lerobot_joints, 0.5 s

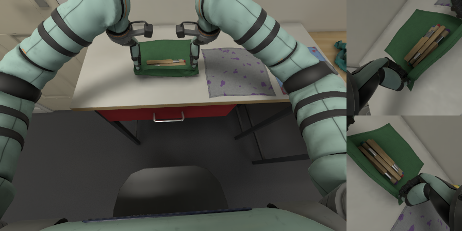R joints 78 42 -42 102 113 -136 113, 532 -103 904, -36 0 -93, 93 0 -36, 0, tips 14 38 102, 18 47 105, 4 43 104. L joints 80 42 -43 101 115 -136 115, 529 95 908, -37 0 -93, -93 0 37, 0, tips 15 -36 102, 17 -47 105, 5 -43 103. Torso joints 155. Base. Head -3 52. Camera 191 -5 1243, 41 -4 -91, -6 -100 1
{"right_j1.pos": 78.1, "right_j2.pos": 42.0, "right_j3.pos": -41.6, "right_j4.pos": 101.7, "right_j5.pos": 113.3, "right_j6.pos": -135.6, "right_j7.pos": 113.2, "right_grip.pos": 0, "right_thumb_x.pos": 14.3, "right_thumb_y.pos": 38.1, "right_thumb_z.pos": 101.7, "right_index_x.pos": 17.8, "right_index_y.pos": 47.4, "right_index_z.pos": 105.1, "right_middle_x.pos": 4.3, "right_middle_y.pos": 42.7, "right_middle_z.pos": 103.5, "left_j1.pos": 79.6, "left_j2.pos": 41.6, "left_j3.pos": -42.8, "left_j4.pos": 101.4, "left_j5.pos": 114.6, "left_j6.pos": -135.7, "left_j7.pos": 114.8, "left_grip.pos": 0, "left_thumb_x.pos": 14.5, "left_thumb_y.pos": -36.3, "left_thumb_z.pos": 102.4, "left_index_x.pos": 17.2, "left_index_y.pos": -47.0, "left_index_z.pos": 104.9, "left_middle_x.pos": 4.8, "left_middle_y.pos": -42.5, "left_middle_z.pos": 103.2, "t1.pos": 155.4, "forward.pos": 0.0, "left.pos": 0.0, "turn_left.pos": 0.0, "pan.pos": -3.3, "tilt.pos": 51.7}

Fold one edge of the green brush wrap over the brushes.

{"right_j1.pos": 85.1, "right_j2.pos": 37.9, "right_j3.pos": -44.1, "right_j4.pos": 81.6, "right_j5.pos": 124.0, "right_j6.pos": -138.3, "right_j7.pos": 106.1, "right_grip.pos": 0, "right_thumb_x.pos": 17.7, "right_thumb_y.pos": 63.4, "right_thumb_z.pos": 86.4, "right_index_x.pos": 16.5, "right_index_y.pos": 25.0, "right_index_z.pos": 93.8, "right_middle_x.pos": 4.3, "right_middle_y.pos": 34.7, "right_middle_z.pos": 99.3, "left_j1.pos": 85.5, "left_j2.pos": 37.0, "left_j3.pos": -43.9, "left_j4.pos": 82.1, "left_j5.pos": 124.8, "left_j6.pos": -139.7, "left_j7.pos": 108.8, "left_grip.pos": 0, "left_thumb_x.pos": 17.4, "left_thumb_y.pos": -64.1, "left_thumb_z.pos": 85.6, "left_index_x.pos": 16.4, "left_index_y.pos": -24.7, "left_index_z.pos": 93.3, "left_middle_x.pos": 4.4, "left_middle_y.pos": -35.6, "left_middle_z.pos": 99.1, "t1.pos": 154.3, "forward.pos": -0.2, "left.pos": 0.0, "turn_left.pos": 0.0, "pan.pos": -3.3, "tilt.pos": 51.7}
